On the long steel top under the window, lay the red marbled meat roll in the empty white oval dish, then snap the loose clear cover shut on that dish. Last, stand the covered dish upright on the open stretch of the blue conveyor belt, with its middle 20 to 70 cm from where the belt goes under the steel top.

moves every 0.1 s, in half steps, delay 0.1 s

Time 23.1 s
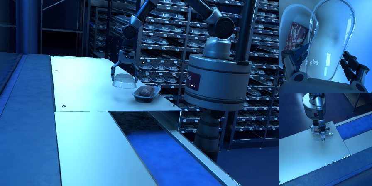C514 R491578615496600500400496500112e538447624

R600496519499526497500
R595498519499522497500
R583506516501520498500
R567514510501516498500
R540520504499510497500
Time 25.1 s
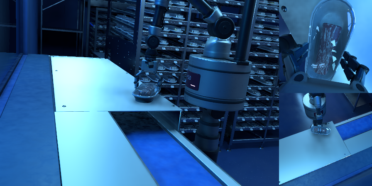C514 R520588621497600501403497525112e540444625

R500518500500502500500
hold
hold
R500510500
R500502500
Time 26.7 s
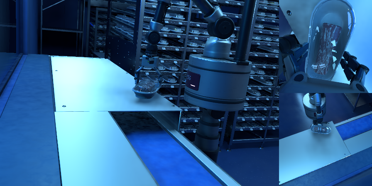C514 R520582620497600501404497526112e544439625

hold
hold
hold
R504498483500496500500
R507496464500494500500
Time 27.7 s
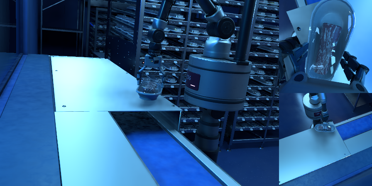C514 R524579601497600501401497517111e548437614

R516500398498486499500
R514500397498484499500
R512500396500484500500
R514498397499484502500
R515496400497484501500
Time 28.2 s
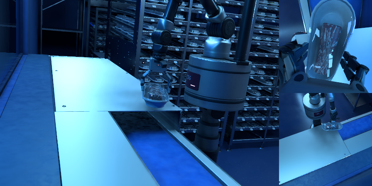C514 R528580575497600501400497503111e554440597

R513496399497486501500
R511498398498486499500
R514498397498484499500
R517498397497484501500
R519496398499486502500
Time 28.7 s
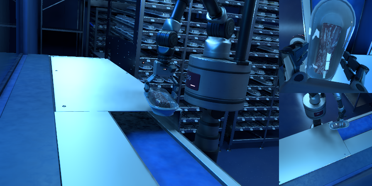C514 R533580548498600500401498489111e561445583

R519496398499486502500
R516500401497486501500
R517506404498486499500
R515516410498488499500
R515528414497490501500
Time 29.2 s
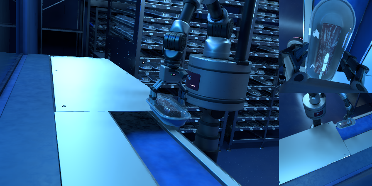C514 R538582522498600500403498477111e567454570

R517540423497494501500
R520546429499494502500
R517550437
R515556443
R514560449
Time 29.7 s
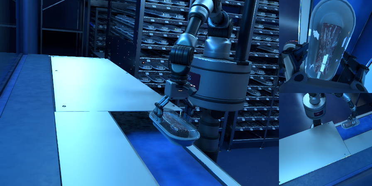C514 R543594504497600500404497472111e570472559

R514562457
R513558461
R511552464
R508538472
R506526483498498499500
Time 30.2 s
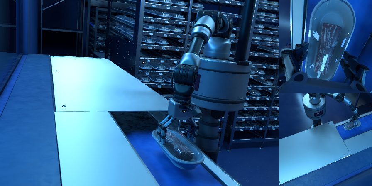C514 R547610493497600500404497472111e573494554

R503512492
hold
hold
hold
hold
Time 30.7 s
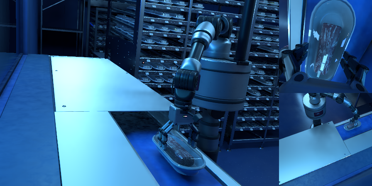C514 R548613491498600499404498471111e574500553

R500510500
R500522500
R501526503
R500520500
R500516500
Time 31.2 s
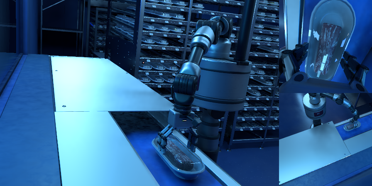C514 R548617491498600499404498471111e574505554

R500514500
R500508500
hold
hold
R500506500500500500514
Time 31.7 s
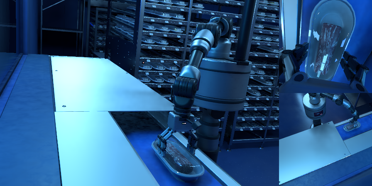C514 R548619491498600499404497471111e574508554

hold
hold
R500500500
R500490500
R500474500
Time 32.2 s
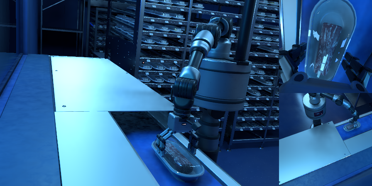C514 R548620491498600499404497471120e574509554

R499456502
R500444504
R503432507
R506422509
R507414512
